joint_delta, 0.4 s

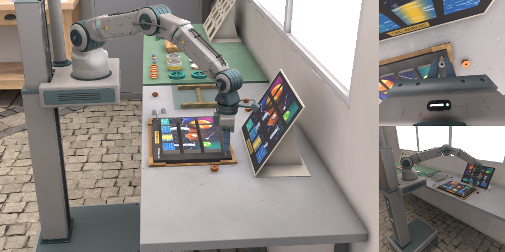R joints 46 67 -3 53 3 60 -37, 523 -507 56, 0 0 -100, -21 -98 0, 16. Torso joints 611. Base. Camera 228 -2016 822, 10 90 -41, 99 -11 0

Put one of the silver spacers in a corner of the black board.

R500520501494500487500490 B500500500
